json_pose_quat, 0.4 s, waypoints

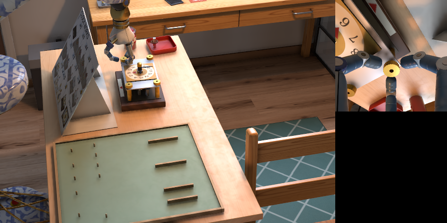R 580 152 89, 0 0 -100, -41 91 0, 32, tips 0 -24 132, 21 12 133, -21 12 133. Base. Camera 420 -1661 1183, 14 79 -59, 98 -19 -2
{"arm": {"position": [0.580, 0.152, 0.089], "rotation": [0.001, 0.211, -0.978, 0.000], "gripper": 0.032, "thumb": [0.000, -0.024, 0.132], "index": [0.021, 0.012, 0.133], "middle": [-0.021, 0.012, 0.133]}, "base": [0.000, 0.000, 0.000]}

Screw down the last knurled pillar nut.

{"arm": {"position": [0.580, 0.151, 0.088], "rotation": [0.002, 0.642, -0.766, 0.000], "middle": [-0.020, 0.012, 0.132]}}
